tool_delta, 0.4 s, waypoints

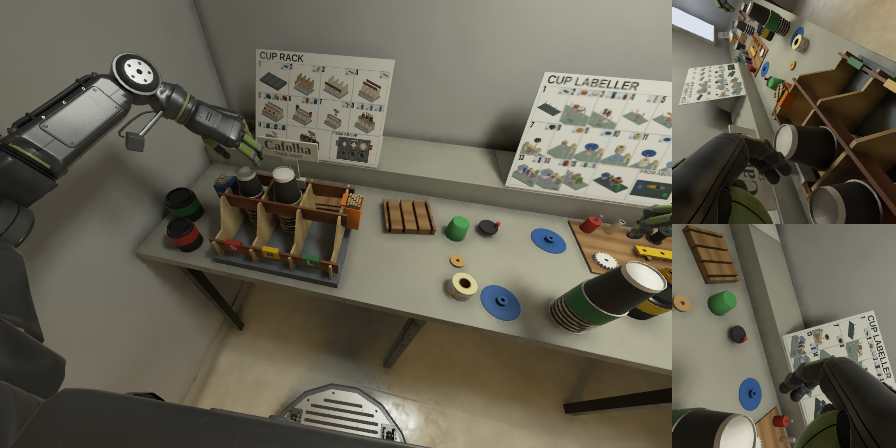R 524 334 219, 39 91 11, -29 0 96, 81, tips 15 -2 125, 24 95 126, 6 95 126, -9 40 66, -22 39 60. L -222 360 506, 9 91 40, -97 0 23, 63, tips 15 -8 124, 24 -86 125, 7 -86 126, -10 -41 66, -21 -39 59. Base. Head 8 50. Camera 602, 0 77 64, 100 0 0

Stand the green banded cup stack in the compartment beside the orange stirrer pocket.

R497494540499498500500t500500500i500500500m500500500l501500500 L500501500499500499499t500501500m500500500r500500500l500500500 B500500500
